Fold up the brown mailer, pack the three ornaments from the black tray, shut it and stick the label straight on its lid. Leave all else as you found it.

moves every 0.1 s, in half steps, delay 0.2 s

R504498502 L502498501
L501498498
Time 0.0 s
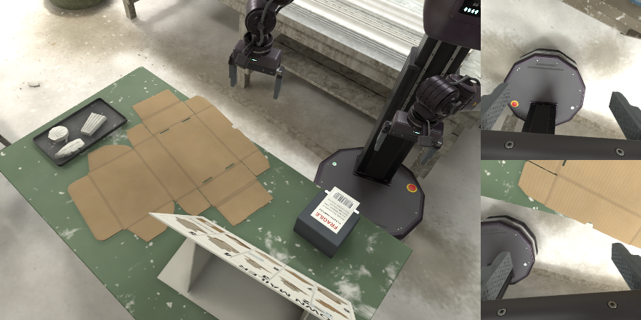C554 R516664430500600501407500538110e539562493 L613688396500600500407500538110e693665425

L496496491495500502500
L485494481485500506500
L472490469477500508500e493492471
L458482456469502511500e489488462
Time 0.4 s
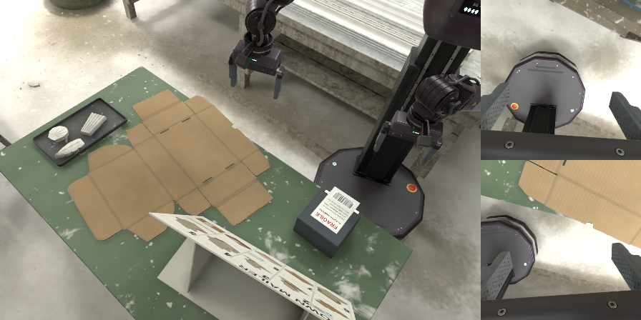C554 R516664430500600501407500538110e539562493 L612688394499600497407500538110e693665424

L446476448465504515500e488484450
L437472445462504520500e489480441
L427466446459508525500e489472432
L422464451461512529500e490464426
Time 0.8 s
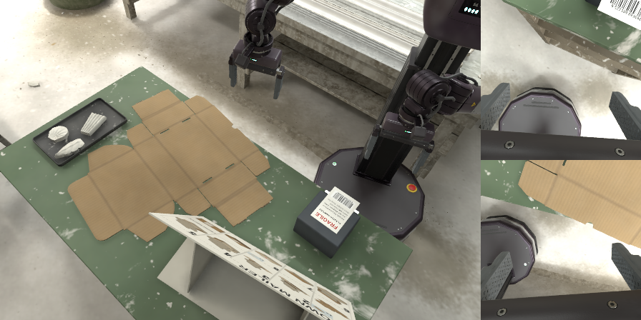C554 R516664430500600501407500538110e539562493 L603685385491597477408501539110e691663416

L424464456466516529500e489458424
L429472463472518526500e490450422
L438482471480520523500e492442423
L456494472488522518500e494434424
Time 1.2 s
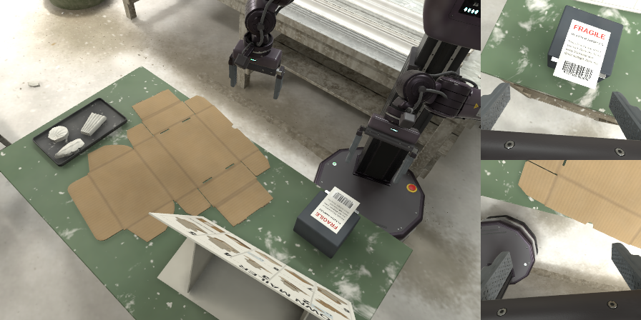C554 R516664430500600501407500538110e539562493 L586678374470582452412496547110e689655400

L478506470497520510500e496430427
L502516462505514503500e499426436
L525522454510508494500e500422441
L548522446513500489500e501420448
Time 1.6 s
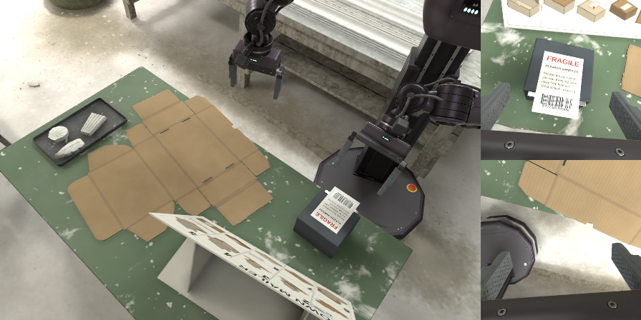C554 R516664430500600501407500538110e539562494 L575677366452572450421490561110e688641383

L565516440516492484500e502422455
L576510436515484481500e500428466
L579500438514480483500e500434475
L577494442511478483500e502442480
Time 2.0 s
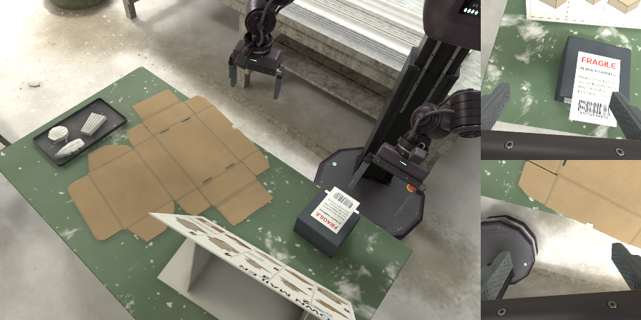C554 R516664430500600501407500538110e539562494 L586682353460581457419491558110e689624371

L572490451510478485500e499448486
L560488462509480487500e499460490
L545488472505484491500e496474495
L528492486501490494500e494486499
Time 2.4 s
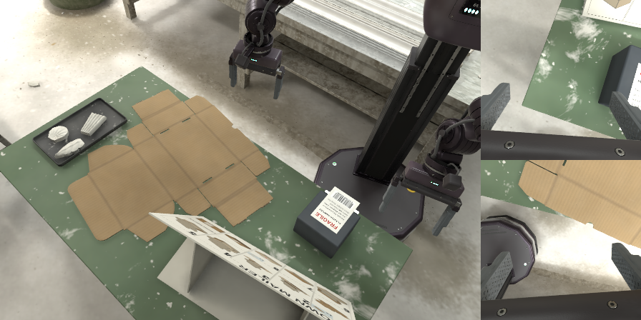C554 R516664430500600501407500538110e539562494 L602681341478588459410497543110e691611366

L514496496e493494501
hold
hold
hold
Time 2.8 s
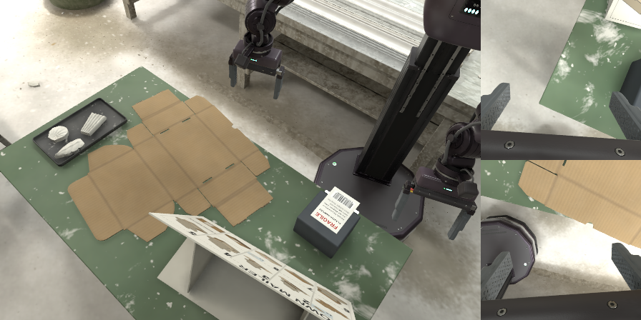C554 R516664430500600501407500538110e539562494 L607680338484590459407500538110e692607365

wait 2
L504498502
L505496503
hold
L504498502
hold
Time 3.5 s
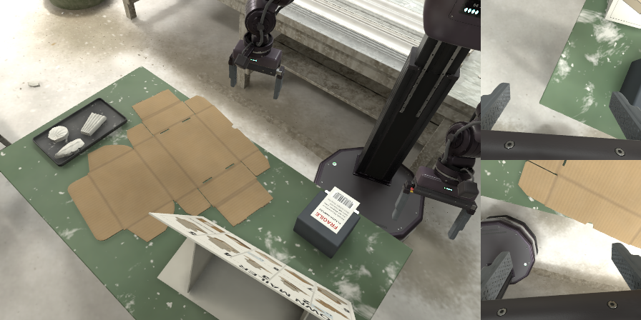C554 R516664430500600501407500538110e539562494 L607679338484590459407500538110e692607365

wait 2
R502500505500502500500
R501504510499504502500
R504508514499508502500
R505514516497512501500
R507522520497514501500e494528519
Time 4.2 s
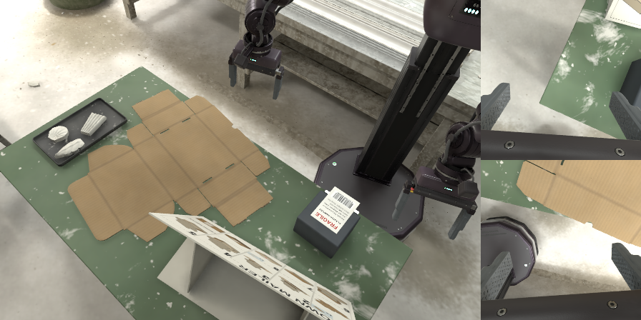C554 R515665431500600500408500540110e539562495 L607680338484590459407500538110e692607365

R511528522497514501500e492538523
R517532519496516500500e492542523
R525538513496518498500e490548522
R535544508496516498500e490556518
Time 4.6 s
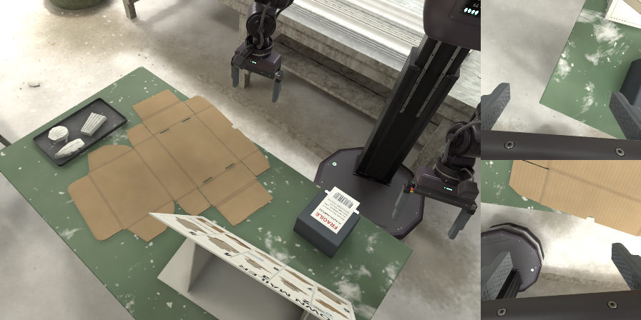C554 R517671434500600498413501550110e539568500 L607679338483590459407500538110e692607365

R543548501496514498500e490564518
R554548489496514498500e489572512
R563546477494512499500e490574501
R571544466494508499500e490574490
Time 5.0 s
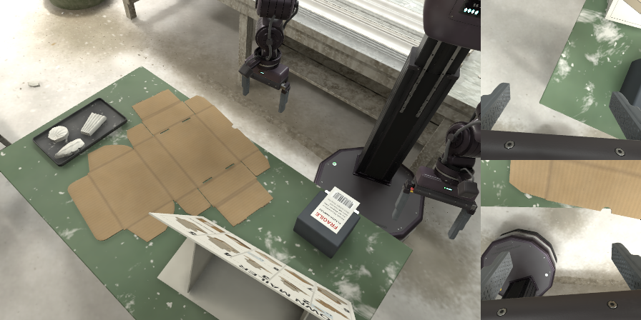C554 R524681435501600495420504560110e537578504 L607679338483590459407500538110e692607365

R577536455494504499500
R583530447493502501500e488572468
R587522440490498501500e492566459
R593512430488494505500e491560445
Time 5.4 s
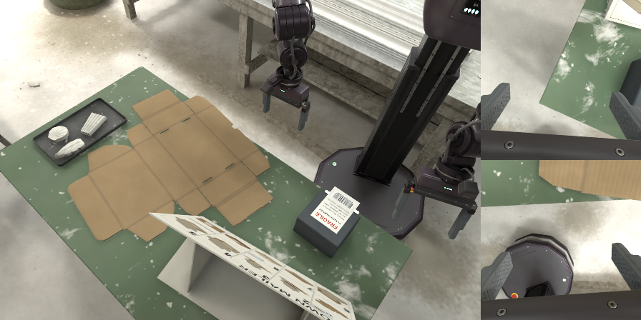C554 R540691426502600491424507564110e535593503 L607679338484590459407500538110e692607365

R590504435489490508500e492548439
R583492436488490509500e493534433
R578486440486488508500e499528431
R571482445485486510500e501518432
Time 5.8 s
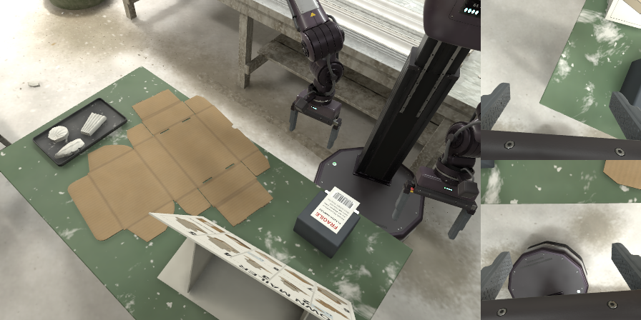C554 R559693411498598482420509559110e533606492 L607680338484590459407500538110e692607365

R565478451486486513500e500508429
R556474455485488515500e502500430
R551472462485488515500e503494436
R542472468486488513500e506490444
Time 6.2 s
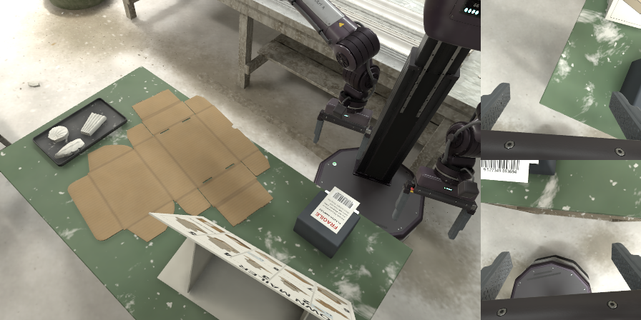C554 R574689399492595472414507550110e533610477 L607680338484590459407500538110e692607365

R532474474486488513500e507488454
R525478479489490512500e507488458
R522480485491492509500e508488465
R518484487492494507500e505488473
